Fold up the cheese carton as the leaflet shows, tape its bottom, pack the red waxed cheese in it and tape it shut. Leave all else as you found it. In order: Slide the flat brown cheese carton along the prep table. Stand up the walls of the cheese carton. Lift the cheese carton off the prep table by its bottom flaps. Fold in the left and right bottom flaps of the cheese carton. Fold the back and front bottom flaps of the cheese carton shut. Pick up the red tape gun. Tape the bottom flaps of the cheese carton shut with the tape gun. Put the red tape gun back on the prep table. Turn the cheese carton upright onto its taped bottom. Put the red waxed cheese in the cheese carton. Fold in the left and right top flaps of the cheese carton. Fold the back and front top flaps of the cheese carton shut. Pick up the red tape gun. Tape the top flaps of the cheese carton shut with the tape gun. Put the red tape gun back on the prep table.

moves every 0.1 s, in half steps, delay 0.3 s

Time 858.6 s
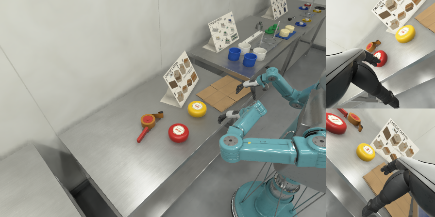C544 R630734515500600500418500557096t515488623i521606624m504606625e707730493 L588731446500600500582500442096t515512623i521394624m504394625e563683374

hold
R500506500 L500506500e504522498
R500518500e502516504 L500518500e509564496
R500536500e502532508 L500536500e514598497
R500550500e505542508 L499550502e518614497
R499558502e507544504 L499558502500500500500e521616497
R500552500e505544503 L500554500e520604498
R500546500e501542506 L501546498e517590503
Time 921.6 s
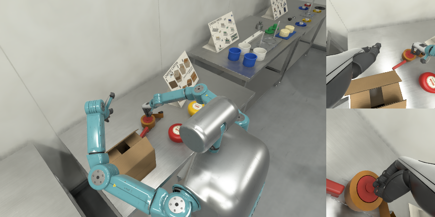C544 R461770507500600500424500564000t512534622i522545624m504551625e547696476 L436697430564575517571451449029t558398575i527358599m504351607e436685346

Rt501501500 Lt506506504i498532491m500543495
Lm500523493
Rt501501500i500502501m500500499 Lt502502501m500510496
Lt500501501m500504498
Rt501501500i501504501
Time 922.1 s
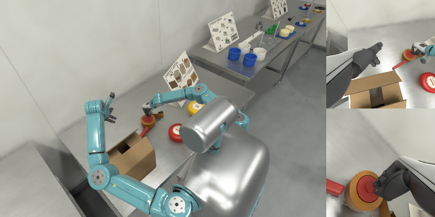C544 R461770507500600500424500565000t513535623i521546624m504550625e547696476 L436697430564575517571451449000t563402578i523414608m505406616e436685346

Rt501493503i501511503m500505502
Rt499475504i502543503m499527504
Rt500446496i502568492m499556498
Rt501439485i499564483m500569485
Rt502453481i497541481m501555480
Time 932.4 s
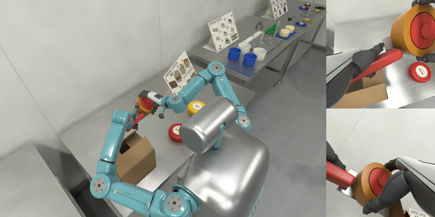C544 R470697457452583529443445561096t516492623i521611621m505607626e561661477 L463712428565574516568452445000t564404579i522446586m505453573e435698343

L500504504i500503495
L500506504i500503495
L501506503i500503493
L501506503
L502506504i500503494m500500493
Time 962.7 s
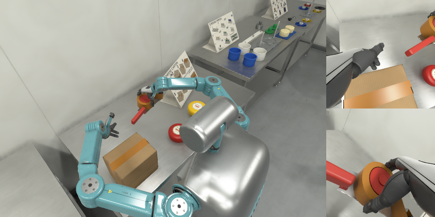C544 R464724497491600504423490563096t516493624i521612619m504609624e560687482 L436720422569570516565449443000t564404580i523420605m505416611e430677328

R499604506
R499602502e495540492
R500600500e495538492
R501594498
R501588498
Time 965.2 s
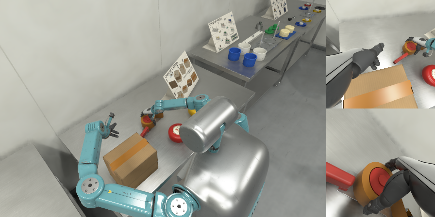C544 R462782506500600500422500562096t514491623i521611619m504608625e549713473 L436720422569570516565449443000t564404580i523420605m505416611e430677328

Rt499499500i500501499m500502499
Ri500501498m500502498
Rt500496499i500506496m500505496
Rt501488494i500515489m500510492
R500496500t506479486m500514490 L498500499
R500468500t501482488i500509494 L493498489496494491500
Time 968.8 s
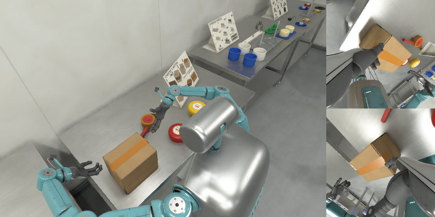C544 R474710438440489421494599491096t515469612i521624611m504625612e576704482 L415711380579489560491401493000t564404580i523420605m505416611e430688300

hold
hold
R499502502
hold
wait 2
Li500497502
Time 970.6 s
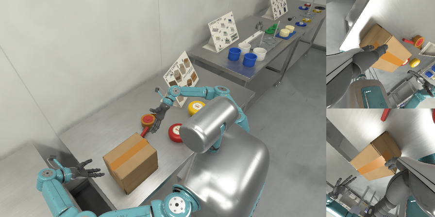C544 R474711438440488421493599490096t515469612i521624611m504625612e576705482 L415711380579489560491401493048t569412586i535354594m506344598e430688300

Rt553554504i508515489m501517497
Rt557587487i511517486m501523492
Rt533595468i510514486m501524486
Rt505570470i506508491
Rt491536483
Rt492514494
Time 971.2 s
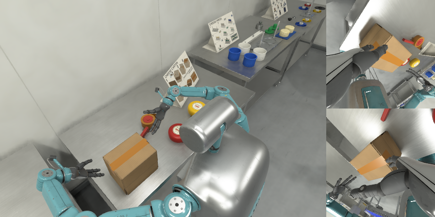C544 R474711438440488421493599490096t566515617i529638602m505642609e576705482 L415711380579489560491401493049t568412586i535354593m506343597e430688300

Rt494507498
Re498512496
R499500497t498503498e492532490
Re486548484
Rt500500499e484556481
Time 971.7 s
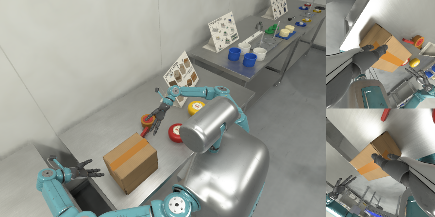C544 R474711438440488421493599490051t571585588i534646593m505657598e576705482 L415711380579489560491401493049t568412586i535354593m506343597e430688300

Re479558477
Re476558474
R500500500e472558469
Re468558464
Re463556461
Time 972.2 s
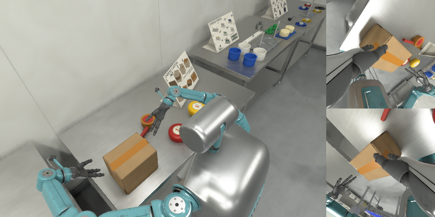C544 R474711438440488421493599491049t568588586i535646593m505657598e573716478 L415711380579489560491401494049t568412586i535354593m506343597e430688300

Re460550459
Re471534470
hold
R500500500
hold
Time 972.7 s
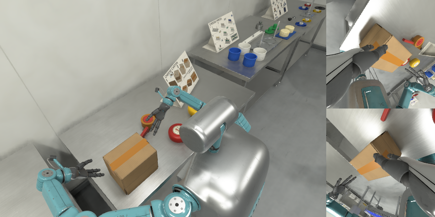C544 R474711438440488421493599490049t569587586i535646593m505657598e564731468 L415711380579489560491401494049t568412586i535354593m506343597e430688300

hold
R498506499498500499500 L501506503
R486538500493500493500 L499538516493500493500
R472576499487500487500 L500574531487502487500
R468594499485500486500 L501594536486502484500
R471590494489502488500 L504592531487500487500
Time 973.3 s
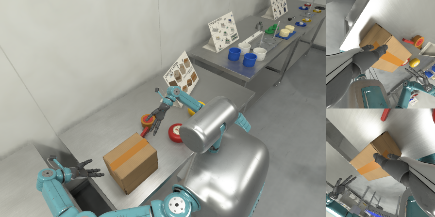C544 R474711438440488421494599490049t569587586i535646593m505657598e563733467 L415711380579489560491401493049t568412586i535354593m506343597e430688300

R478574486494502491500 L514576523
R479556480 L518556520e508540514
R479534480 L521534520e505530503
R478516479 L522516521e501514498
R479506480 L521504520e499502497
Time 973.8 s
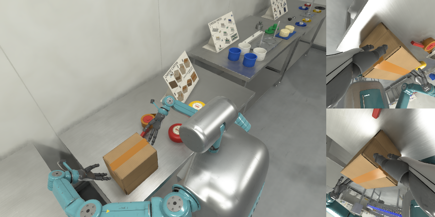C544 R467732437438486422504598480049t569587586i535646593m505657598e561739461 L417732387579486560480402504049t568412586i535354593m506343597e429698313

R483498482503500502500 L518498516
R495484481510498511500 L521486504511498509500
R504470479517496522500m502499502 L526472492522498518500m501503504
R510464476522496530500t500500501i500498503 L528464485528496522500i500502503
R514466478523496531500i500497504m502497504 L528466485531496522500i500503504m502505507
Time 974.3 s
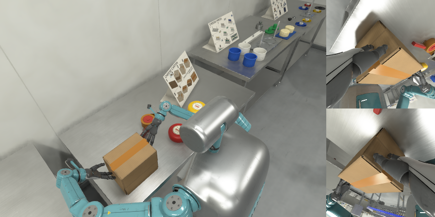C544 R462736432438488422504598481050t569588586i534647591m504658596e558740458 L421736392579488561481402504050t568412586i535353592m505341594e430702313

R515476479522494530500t500499501 L528474485531498522500i500503505m502506508
R514482481520494532500t500499501i500496504m501497505 L528482485531498522500i500504506m502507510
R514490478520494532500t500499501m501497504 L528488485531498522500
R514494478520494532500i500497504 L530494486530498521500i500504506m503508511
R515500479519494530500m501496504 L532500487528500522500
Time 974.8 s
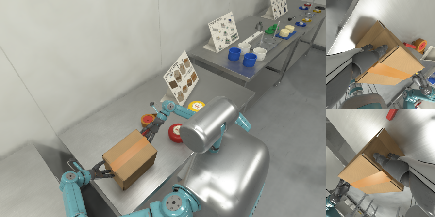C544 R465730428442493419485599502049t569588586i535647591m506658596e562740460 L427730388579494561503401485051t568412586i534352590m505340593e432699295

R515506479519492530500m501496505 L532506487528500522500i501504505m503508511
R515512479520492532500 L531510488530500523500m503508510
R513516480520492532500i499497504m501496506 L531514488530500523500m503508510
R513522480519490530500m501495506 L531520491530502523500
R513526480519490530500i499497505 L530524493530502523500m503507508
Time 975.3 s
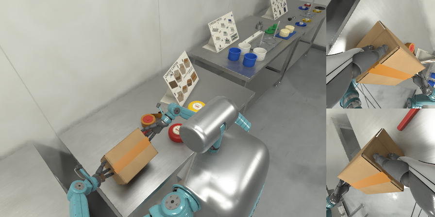C544 R470730425446499416462590523050t569588586i535647592m506658596e570743458 L432730383578499563527410466049t568412586i534354593m505342596e437698280

R513532480519490530500m501495506 L530530493530502523500m503507507
R513536480519490530500t499499502 L532534494528504522500i501502501m504507507
R512540481519490530500 L531538496528504522500i501501501m504506506
R511544483519490530500m501495506 L530542497529504525500i501500500m504506505
R508550484519488530500 L529546499529504525500i501500500m504505504
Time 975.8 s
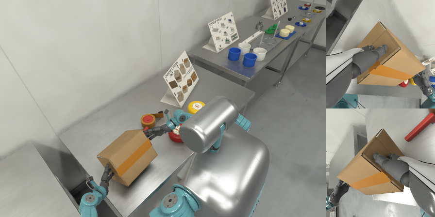C544 R474737423448504415441571539049t569588586i534646593m506657596e580748454 L437737379575505566550429450047t568412586i534355595m505344599e443699270

R508554484520488529500t499500501i499497504m501495506 L529550499527506524500i500500499m504504502
R505556484518488528500 L527554502526506523500i500499499m505503501
R504558486516490527500 L524556503526506523500m505503501
R503562488516490527500m502496506e508512476 L523560500525506525500
R505568489518490528500e501518468 L522568499525504525500m504505507e557604507
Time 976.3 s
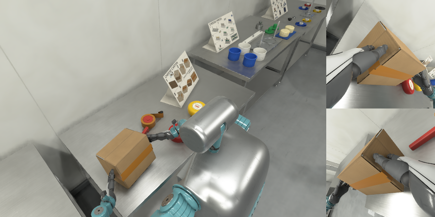C544 R477749421450509414425544549049t569587587i534646593m505657597e591751447 L442749376571510570566455440048t568412586i535355594m505343598e448704267

R505554496515490521500i500497503 L515554495519504519500i499503504m503506509e554586508
R508526503t500500499 L505528489e532546506
R511500512499492502500 L493502484503508499500i498503504m503507509e507508500
R517492522494494494500t501500499 L485492479497506493500m502505507e496490495
R515482526488496485500i500502498m501499501 L480482478491504485500i500499499e489476491
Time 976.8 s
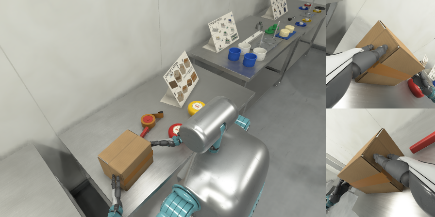C544 R479765421450512414416518552048t568587588i534645594m505656599e595754440 L445765375567512573574481435050t568412586i535353592m507341594e459725266

R509472524481498477500m499502497 L479474485483502475500m498498498e482464491
R501468517478498470500i500502497m499504495 L484468495478502470500m497496496e474460496
R494468513477498469500 L486468503477500469500m497496495e475464499
R489468510477500469500 L488470509477500469500e475468503
R485468509477500469500 L485468509477500469500e473468509
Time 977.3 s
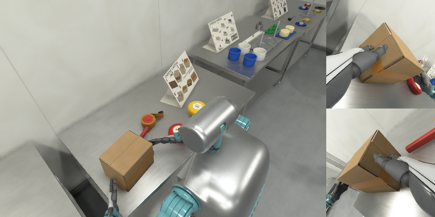C544 R482762426453510412417529547046t569587587i534645594m507652604e596750446 L441762370570510571570471435046t568412586i534354594m509347602e459722265

R484470511478500467500 L484470511477500469500
R483474513478500467500 L484472511477500469500
R482476514477500469500 L483474513477500469500
R482474514477500469500 L480476513477500469500
R479476515477500469500 L478478517477500469500
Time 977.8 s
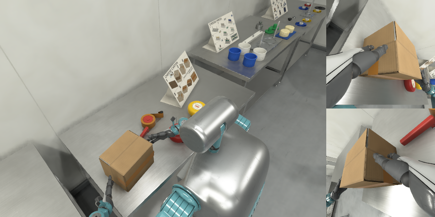C544 R479754429456504410430561537049t569587587i534646593m506657598e590744456 L438754372572504569557440444048t568412586i535354593m506343598e452714266

R478480517478500470500 L478480517477500469500
R477482519478500470500 L477482519477500469500
R475482517477500469500 L477484519477500469500
R475484517477500469500 L477486519477500469500
R474488519478500470500 L474488519477500469500
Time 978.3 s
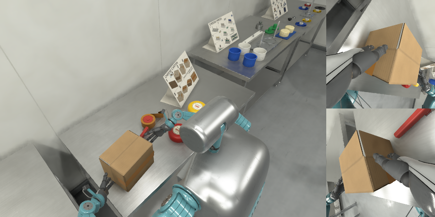C544 R474747433456498410451584522049t569587587i534646593m506657598e580740462 L432747376573498569536416459048t568412586i535354593m506343597e446712273

R474490519478500470500 L473490521477500469500
R474492519477500469500 L473492521478500470500
R473496521477500469500 L473494521478500470500
R473498521478500470500 L473496521477500469500
R471500520478500470500 L473500521477500469500
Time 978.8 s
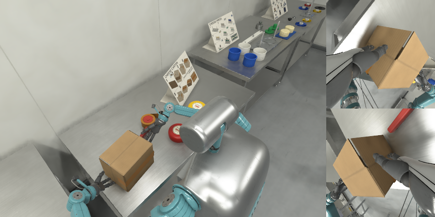C544 R467743437455491411476597503049t569587587i534646593m506657598e566735465 L426744381571492570510403479048t568412586i535354593m506343597e440714285

R471502520480500468500 L473502521478500470500
R471504520478500467500 L473504521478500470500
R474506519477500469500 L473506521477500469500
R480506513483500478500 L481506516483500478500
L493504507492500490500
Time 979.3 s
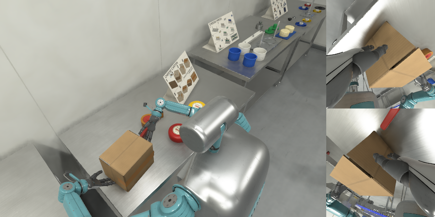C544 R460743443452487414504598482049t569587587i534646593m506657598e551729465 L418743386568487572482402499048t568412586i535354593m506343597e435715302

R499500502
hold
hold
R495502485 L508500503
R491500469 L517500506
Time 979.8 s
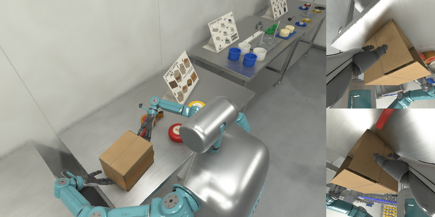C544 R456744446450484415520594471049t569587587i534646593m506657598e541724463 L414744389566485573466406510048t568412586i535354593m506343597e433714315

R488500467 L519498512
R487500475 L516500517
R486502482 L514500518
R488498481502500501500 L516498517502500501500
R501484479507500511500m500499501 L522486506510500511500e499496464
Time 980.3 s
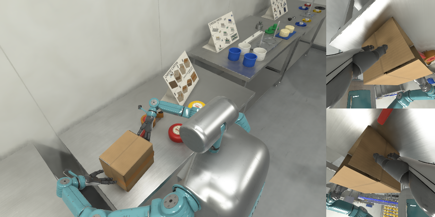C544 R454744441450485415520594471049t569587587i534646593m506657598e542726462 L417744391566485574467406510048t568412586i535354593m506343597e434715313

R513472475514500523500i501500501 L528474496518500520500m500502503
R520466475516502531500i501499503 L532466489525500525500i500502503m501503505
R525466475517502534500m501497504 L532466487528500527500i500503504m502504506
R525474475517500534500i501498503m501496505 L532474487528500527500i500504505m502505507
R526482474517498534500i501498503 L535482486526500526500i500504506m502506508
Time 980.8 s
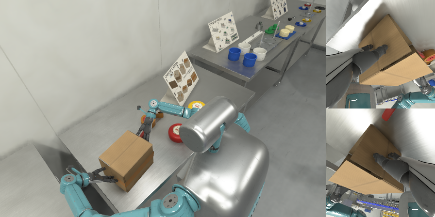C544 R454742437451488414515597479050t569588586i534648591m505659595e544727463 L421742392568488573475403507051t568412586i534352590m504340593e434714306

R526488474517498534500i501498503m501495505e551520506 L535488486527500524500i500505506m501506508
R526492474515500533500m501495505e553520502 L535492486529502525500m501506509
R527496472515498533500m502495504 L535496486529502525500i500505506m502507509
R527500472516498536500m502496503 L536500487527502524500
R525506471516498536500m501496503 L536506487527502524500m502506508
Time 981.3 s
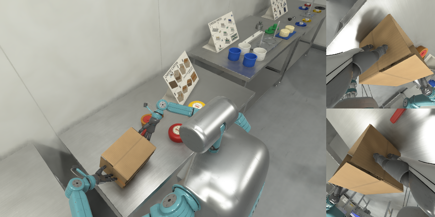C544 R461737432453493412488599499049t569588586i534647593m505658596e558732466 L428737387570493571502401489050t568412586i534352591m505341595e437712289

R525512471515496533500i500498503 L536510487529504525500
R525516471515494533500m501496506 L536516487529504525500
R525520471515494533500i499497504 L535520489529504525500m503505505
R524524473515496533500m500495507 L532524489528504527500i501502502m503505505
R524528473515496533500m500494508 L532528489526504526500m503505505
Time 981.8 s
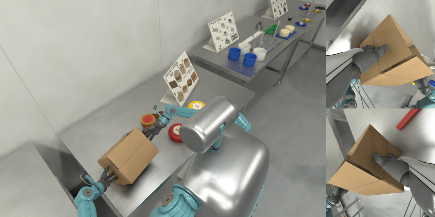C544 R469738428454499411463591518050t569588586i535647592m506658594e571736465 L436738382571499570528409470048t568412586i534355594m505344599e443710276

R522534472516494531500i499496504m500494508 L534532491527504524500i501501502m504504503
R521536473518494532500i499496505m501494509 L533536492529506525500m504504502
R520540475518494532500m501494509 L530540493528506527500i501501501m504503502
R519544474518494532500 L530544493526506526500i501501501m503503502
R518552476518492532500m502493508 L530550493526506526500
